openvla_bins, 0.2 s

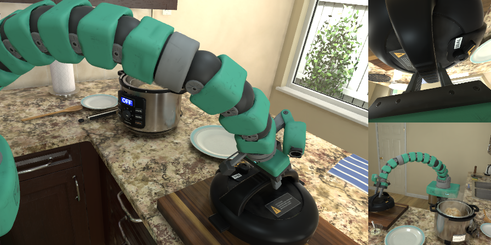R 208 137 636, 37 65 67, -57 -42 71, 36. Camera 576, 9 -88 -46

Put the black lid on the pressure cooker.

127 124 127 128 128 128 0
